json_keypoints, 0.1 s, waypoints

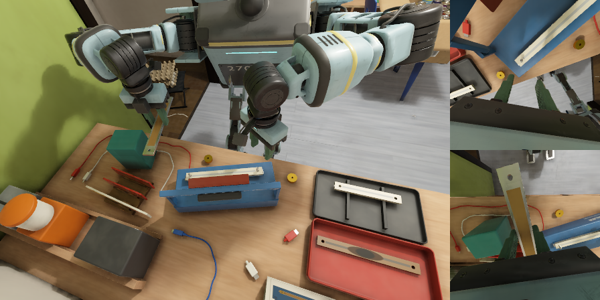R 456 -256 172, 0 0 -100, -5 100 0, 31. L 519 55 147, 0 0 -100, -71 -71 0, 45. Camera 841 56 624, -54 -17 -82, -14 98 -11
{"right": {"points": [455.3, -255.8, 292.4, 456.9, -280.9, 172.4, 454.2, -230.2, 172.5]}, "left": {"points": [518.9, 54.6, 267.4, 496.3, 31.6, 147.4, 542.2, 77.5, 147.5]}}

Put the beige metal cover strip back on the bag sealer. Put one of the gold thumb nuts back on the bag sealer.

{"right": {"points": [455.4, -255.4, 291.8, 456.6, -275.1, 171.8, 454.8, -235.2, 171.9]}, "left": {"points": [515.3, 74.3, 267.4, 496.4, 48.0, 147.3, 534.5, 100.6, 147.4]}}
